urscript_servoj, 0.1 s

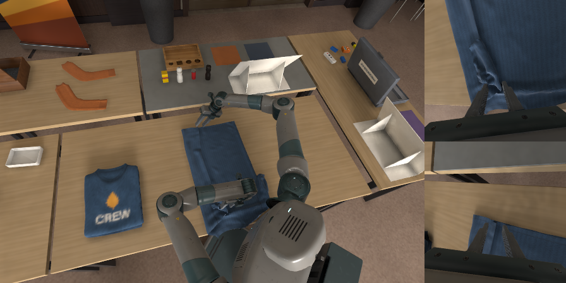R joints 76 68 -94 80 -78 50 -131, 661 -524 56, 34 27 -90, -62 -66 -43, 40. L joints 76 -23 -105 112 -105 101 -88, 266 -165 64, 17 18 -97, -68 -69 -25, 40. Torso joints 710. Base. Camera 246 175 1253, 21 -46 -86, -85 -52 7
servoj([1.3268, 1.1952, -1.6445, 1.3996, -1.3614, 0.8698, -2.2832]) # right
rq_move(176) # right
servoj([1.3297, -0.3943, -1.8278, 1.9570, -1.8338, 1.7571, -1.5342]) # left
rq_move(175) # left
set_torso([0.710])
set_base([0.000, 0.000, 0.0000])

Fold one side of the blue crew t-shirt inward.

servoj([1.3414, 1.2007, -1.6402, 1.4077, -1.3635, 0.8884, -2.2755]) # right
rq_move(166) # right
servoj([1.3372, -0.3659, -1.7956, 1.9824, -1.8236, 1.7451, -1.5454]) # left
rq_move(167) # left
set_base([0.000, 0.000, 0.0004])
